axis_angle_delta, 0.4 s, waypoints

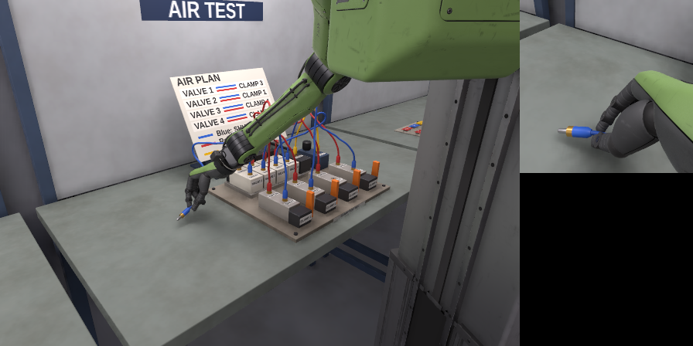R 301 -521 892, 32 22 -92, 57 -82 1, 0, tips 20 38 125, 21 57 126, 6 33 91, -11 41 108. Base. Camera 300 370 1361, -19 -90 -39, -98 20 0

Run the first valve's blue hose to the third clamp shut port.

position: 0.2 -0.2 0.4; rotation: 0.74 0.57 0.36 0.1; thumb: 0.0 0.5 -0.1; index: -0.1 -0.5 -0.1; middle: 0.0 0.0 0.1; ring: 0.1 -0.2 -0.2
base: 0.0 0.0 0.0
